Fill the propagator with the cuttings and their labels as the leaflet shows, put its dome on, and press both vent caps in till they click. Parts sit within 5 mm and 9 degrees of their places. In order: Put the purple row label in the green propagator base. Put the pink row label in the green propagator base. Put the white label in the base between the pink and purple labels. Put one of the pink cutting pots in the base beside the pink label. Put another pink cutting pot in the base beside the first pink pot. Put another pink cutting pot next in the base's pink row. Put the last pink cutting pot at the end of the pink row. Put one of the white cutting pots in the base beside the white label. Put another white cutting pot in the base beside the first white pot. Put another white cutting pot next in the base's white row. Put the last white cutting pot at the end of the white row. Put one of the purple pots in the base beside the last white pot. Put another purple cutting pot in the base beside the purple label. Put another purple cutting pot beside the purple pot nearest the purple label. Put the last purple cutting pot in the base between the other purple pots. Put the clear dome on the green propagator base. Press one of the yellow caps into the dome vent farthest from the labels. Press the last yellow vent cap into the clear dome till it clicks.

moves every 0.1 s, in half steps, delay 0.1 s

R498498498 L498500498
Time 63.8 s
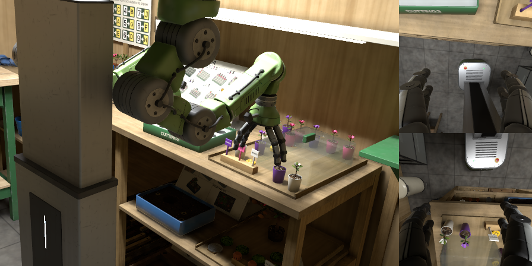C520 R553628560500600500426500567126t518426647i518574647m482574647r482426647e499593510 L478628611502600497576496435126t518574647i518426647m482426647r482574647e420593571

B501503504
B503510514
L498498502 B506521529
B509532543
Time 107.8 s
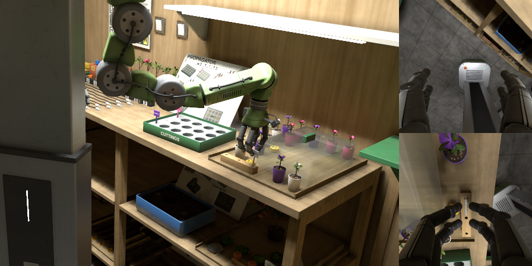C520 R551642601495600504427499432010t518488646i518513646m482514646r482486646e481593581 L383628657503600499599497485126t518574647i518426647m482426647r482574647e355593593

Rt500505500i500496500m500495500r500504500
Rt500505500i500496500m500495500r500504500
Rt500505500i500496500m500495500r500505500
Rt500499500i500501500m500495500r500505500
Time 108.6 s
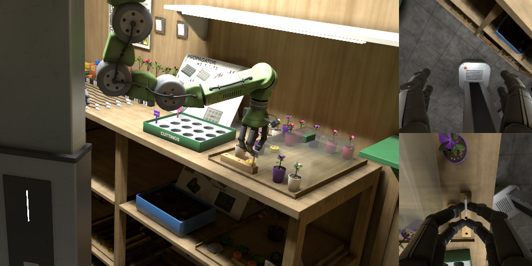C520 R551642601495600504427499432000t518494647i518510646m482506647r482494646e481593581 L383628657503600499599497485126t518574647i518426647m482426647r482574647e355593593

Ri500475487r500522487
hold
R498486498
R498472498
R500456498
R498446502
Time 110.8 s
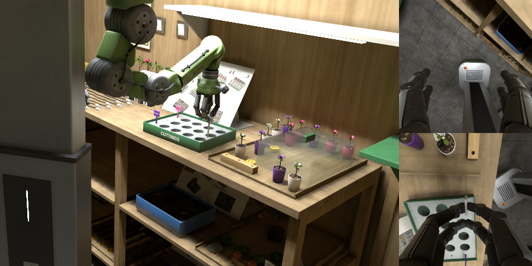C520 R512630649498600501430500428000t518495646i518509646m482504646r482494645e467593592 L383628657503600499599497484126t518574647i518426647m482426647r482574647e355593593

R451500574502498500500e498490536
R451500574502498498500e498488538
R453500574
R453498572502498500500
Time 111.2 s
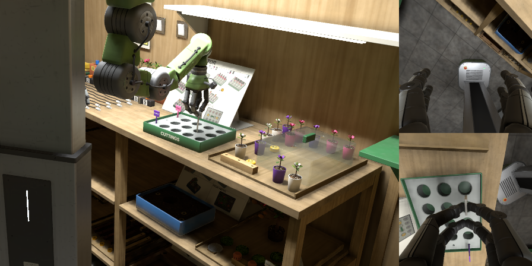C520 R502631664499600501431499428000t518495646i518509646m482504646r482494645e467592600 L383628657503600499599497484126t518574647i518426647m482426647r482574647e355593593

R453500572500496500500
R453500574
R453500574502498498500
R453498574
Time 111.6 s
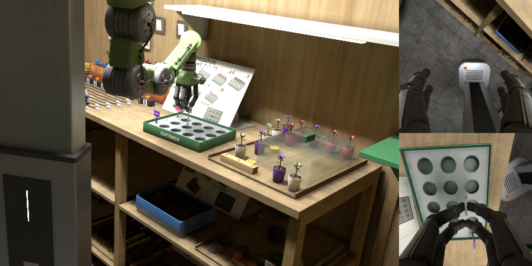C520 R493631680499600499433499426000t518495646i518509646m482504646r482494645e466590611 L383628657503600499599497484126t518574647i518426647m482426647r482574647e355593593

R451498574
R451498574
R451500574
R453498574
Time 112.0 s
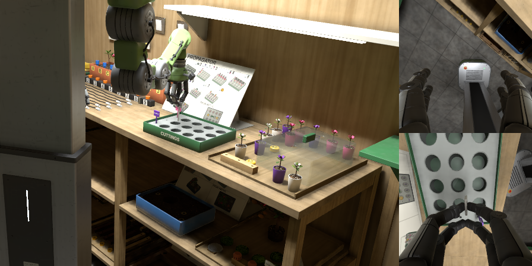C520 R483631695500600500433500426000t518495646i518509646m482504646r482494645e465589623 L383628657503600499599497484126t518574647i518426647m482426647r482574647e355593593

R457504564
R466512548502500500500
R476520530
R484520516
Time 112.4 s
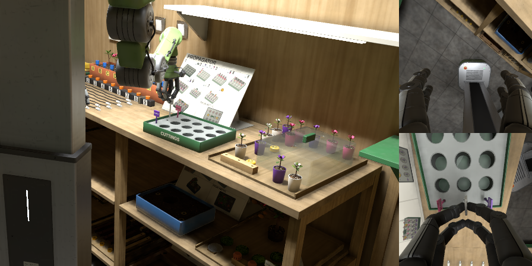C520 R474633709500600499433499426000t518495646i518509646m482504646r482494645e462586633 L383628658503600499599497484126t518574647i518426647m482426647r482574647e355593593

R494514506
hold
hold
hold
